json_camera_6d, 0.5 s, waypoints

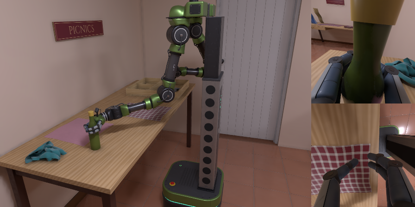R 103 -55 1975, 3 94 34, 93 9 -35, 21, tips 0 -20 145, 12 18 146, -12 18 147. L -380 155 1325, -27 45 -85, -96 -6 27, 0, tips 0 6 141, 12 -7 144, -12 -9 144. Base. Camera 726, -3 -94 -34
{"right": {"position": [0.103, -0.055, 1.975], "rotation": [0.358, -0.331, 0.873, 0.933, 0.093, -0.347], "gripper": 0.021, "thumb": [0.000, -0.020, 0.145], "index": [0.012, 0.018, 0.146], "middle": [-0.012, 0.018, 0.147]}, "left": {"position": [-0.380, 0.155, 1.325], "rotation": [-0.069, -0.891, -0.448, -0.962, -0.061, 0.268], "gripper": 0.000, "thumb": [0.000, 0.006, 0.141], "index": [0.012, -0.007, 0.144], "middle": [-0.012, -0.009, 0.144]}, "base": [0.000, 0.000, 0.000]}

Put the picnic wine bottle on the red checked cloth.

{"right": {"position": [0.103, -0.055, 1.975], "rotation": [0.358, -0.331, 0.873, 0.933, 0.093, -0.347], "gripper": 0.021, "thumb": [0.000, -0.020, 0.145], "index": [0.012, 0.018, 0.146], "middle": [-0.012, 0.018, 0.147]}, "left": {"position": [-0.380, 0.156, 1.325], "rotation": [-0.070, -0.890, -0.451, -0.961, -0.060, 0.268], "gripper": 0.094, "thumb": [0.000, 0.059, 0.145], "index": [0.012, -0.057, 0.146], "middle": [-0.012, -0.057, 0.146]}, "base": [0.000, 0.000, 0.000]}
